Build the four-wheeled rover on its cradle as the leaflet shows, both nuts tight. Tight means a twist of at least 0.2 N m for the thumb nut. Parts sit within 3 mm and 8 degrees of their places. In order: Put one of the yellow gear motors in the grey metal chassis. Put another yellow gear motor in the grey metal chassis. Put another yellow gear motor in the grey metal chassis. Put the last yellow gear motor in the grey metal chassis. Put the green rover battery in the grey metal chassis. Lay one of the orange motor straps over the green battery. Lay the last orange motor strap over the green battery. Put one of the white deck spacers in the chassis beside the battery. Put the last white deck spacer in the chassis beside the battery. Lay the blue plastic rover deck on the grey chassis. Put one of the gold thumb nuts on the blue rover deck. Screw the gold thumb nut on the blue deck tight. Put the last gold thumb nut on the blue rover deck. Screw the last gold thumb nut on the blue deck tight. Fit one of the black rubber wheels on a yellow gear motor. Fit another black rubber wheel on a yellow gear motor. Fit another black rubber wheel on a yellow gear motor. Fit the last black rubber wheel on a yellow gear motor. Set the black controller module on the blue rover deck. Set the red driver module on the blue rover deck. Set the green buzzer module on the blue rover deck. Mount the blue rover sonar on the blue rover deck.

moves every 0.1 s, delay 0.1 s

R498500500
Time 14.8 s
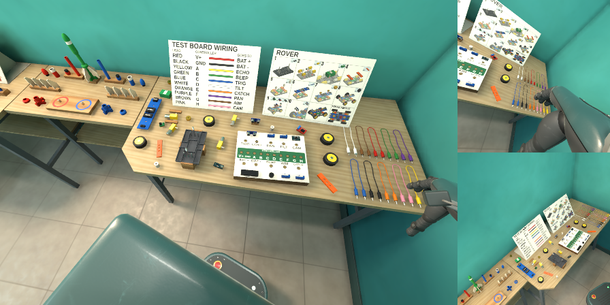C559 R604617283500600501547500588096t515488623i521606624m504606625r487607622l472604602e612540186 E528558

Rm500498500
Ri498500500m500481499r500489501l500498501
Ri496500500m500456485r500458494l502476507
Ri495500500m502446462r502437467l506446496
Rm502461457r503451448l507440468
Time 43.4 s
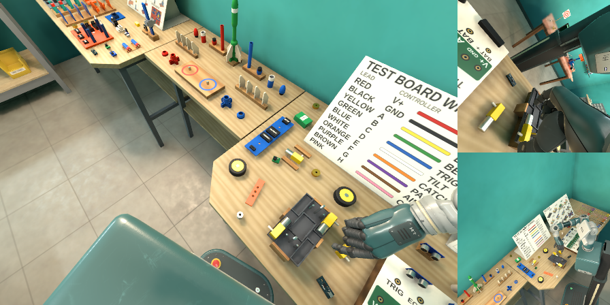C559 R569626268475591533420499441053t515501624i515593625m506544574r490540566l479539559e612578191 E528558

R519526481508505505500
R506516495
R498507502
hold
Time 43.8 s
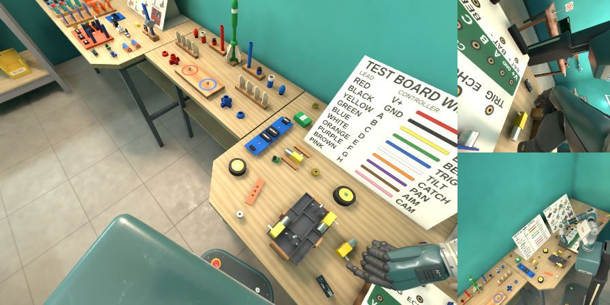C559 R578636260471585545415500447053t515501624i515593625m506544574r490540566l479539560e611564180 E528558

hold
R499500499
hold
R498504502
R497510505
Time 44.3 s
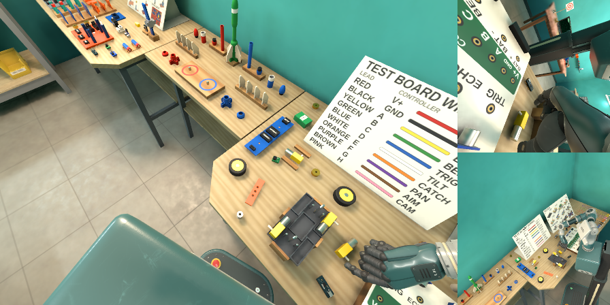C559 R578637260471585545415500447053t515501624i515593625m506544574r490540566l479539560e611565180 E528558

R496515508
R495517510
R495515509
R495510506
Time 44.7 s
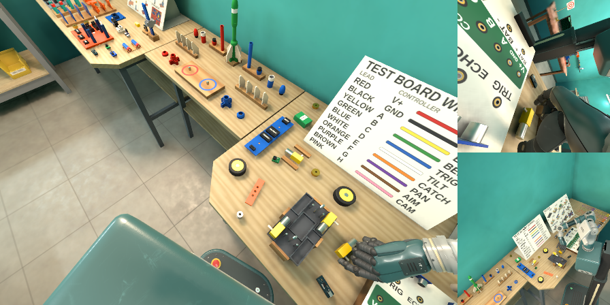C559 R577643263471585544415499447053t515501624i515593625m506544574r490540566l479539560e610573183 E528558

R497505503
hold
hold
Rt500501500i500498500
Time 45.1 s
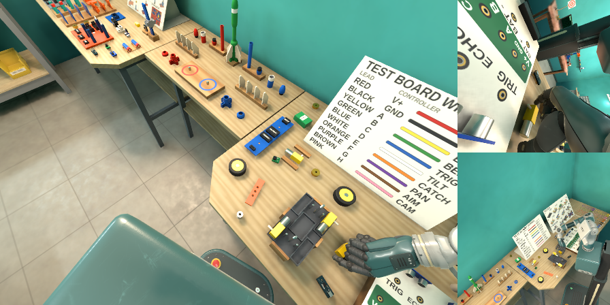C559 R576646265471585545415500447053t515501624i515593625m506544574r490540566l479539560e610577184 E528558

Rt500505500i500495500
Ri500495500
Rt500505500i500495500
Rt500504500i500495500
Rt500504500i500495500
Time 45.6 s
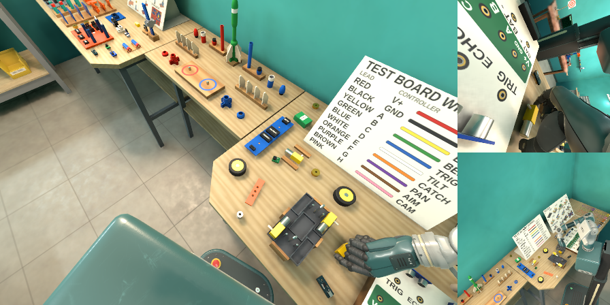C559 R576646265471585545415500447044t515506624i515587625m506544574r490540566l479539560e610577184 E528558

Rt500504500i500495500
Rt500499500i500499500
Rt500506500i500494500r500500499l500500499
Rt501515499i501485499m500500497r500500497l500500498
Rt502523497i502478497l501500497
Rm500500497r500500497
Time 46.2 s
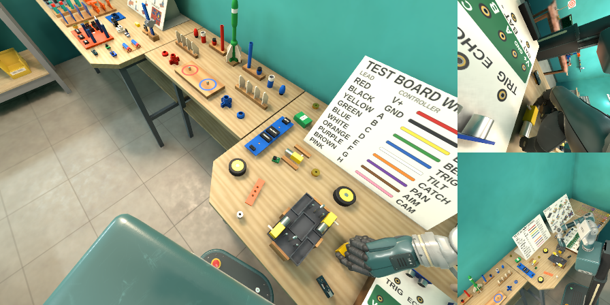C559 R576646265471585545415500447039t515509624i515582625m506544572r490540564l479539558e610577184 E528558

Rt501523497i502477496m500500497r500500497l501501497
Rm500500497r500500497
Rm500500497r500500497l500500498
Rm500500497r500500497l500500498
R499495500
R498489499m500500497r500501498l500501498
